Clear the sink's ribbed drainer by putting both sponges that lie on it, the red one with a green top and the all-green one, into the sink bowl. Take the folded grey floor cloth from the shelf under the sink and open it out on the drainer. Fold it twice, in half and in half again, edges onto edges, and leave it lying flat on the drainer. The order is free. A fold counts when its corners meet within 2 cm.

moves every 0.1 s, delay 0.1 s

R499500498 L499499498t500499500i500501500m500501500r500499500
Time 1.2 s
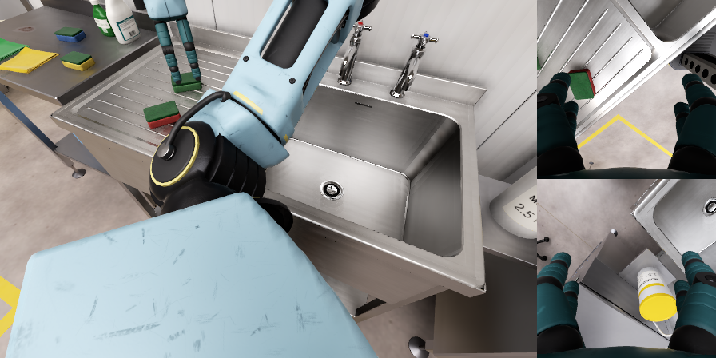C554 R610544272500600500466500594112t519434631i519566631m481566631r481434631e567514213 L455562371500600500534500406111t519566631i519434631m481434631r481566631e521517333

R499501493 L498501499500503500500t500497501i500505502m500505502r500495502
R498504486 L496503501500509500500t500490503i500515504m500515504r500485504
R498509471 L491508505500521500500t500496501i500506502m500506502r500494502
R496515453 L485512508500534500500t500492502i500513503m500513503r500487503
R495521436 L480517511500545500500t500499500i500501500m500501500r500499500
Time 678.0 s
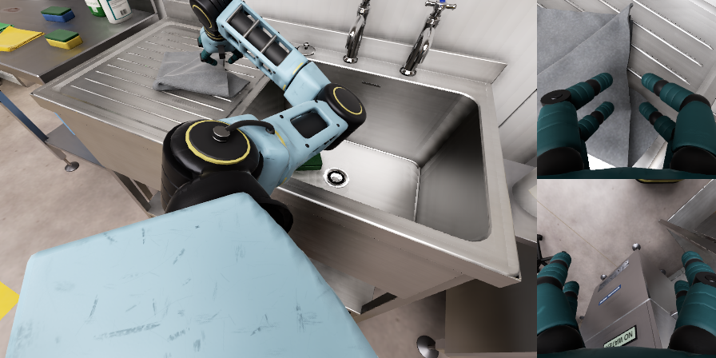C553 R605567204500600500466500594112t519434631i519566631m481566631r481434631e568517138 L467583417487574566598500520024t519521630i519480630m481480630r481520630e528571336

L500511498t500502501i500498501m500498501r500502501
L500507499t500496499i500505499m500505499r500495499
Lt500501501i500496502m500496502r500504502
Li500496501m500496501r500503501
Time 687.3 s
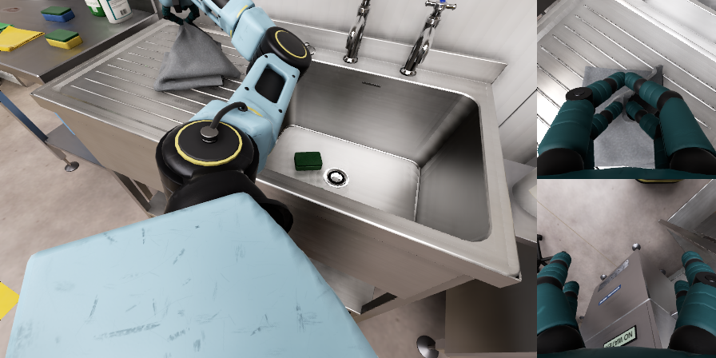C553 R605567204500600500466500594112t519434631i519566631m481566631r481434631e568517137 L440562436486572568598500520000t519504632i519493633m481489631r481506632e501555354

L463507521506499498500
L464512520506499498500
L467516519505499498500
L469519517505498498500
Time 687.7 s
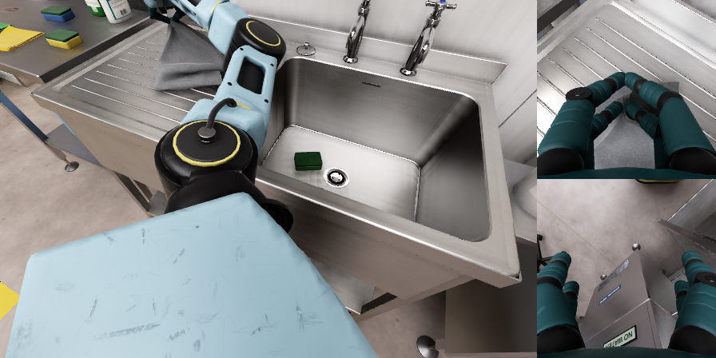C553 R606568207500600500466500594112t519434631i519566631m481566631r481434631e569518140 L428567445487568572598497521000t519504632i519493633m481489631r481506632e490554358

L473521514505499497500
L477521512504499497500
L480522510504499497500
L482523509
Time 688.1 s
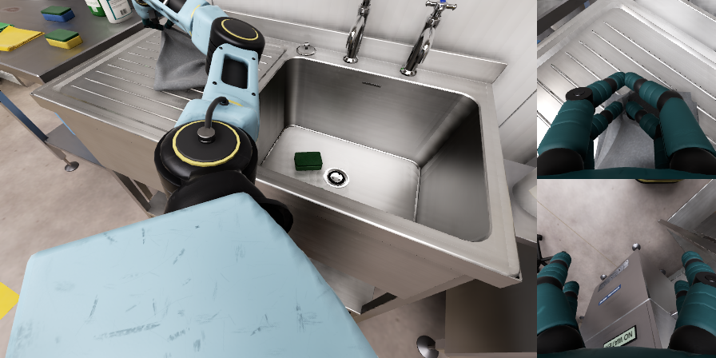C553 R606568207500600500466500594112t519434631i519566631m481566631r481434631e570518140 L421574450488566574597493522000t519504632i519493633m481489631r481506632e482554358

L484523508503500498500
L485522507
L488518505502500499500
L491512503502500499500
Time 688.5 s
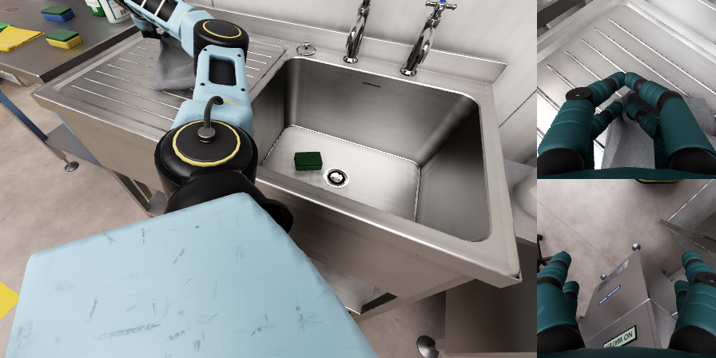C553 R606568207500600500466500594112t519434631i519566631m481566631r481434631e570518140 L416582453489564576597490522000t519504632i519493633m481489631r481506632e477554358

L494506501
hold
hold
hold
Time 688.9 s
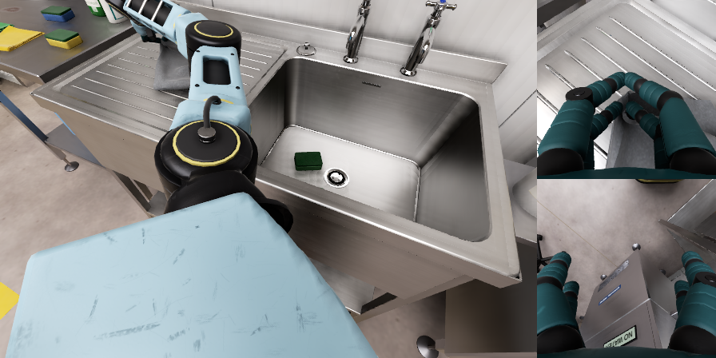C553 R606569207500600500466500594112t519434631i519566631m481566631r481434631e570518140 L415583453489564576597490522000t519504632i519493633m481489631r481506632e475554358

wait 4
L499501499
L498503499
L497506500
L496508500
L496510500
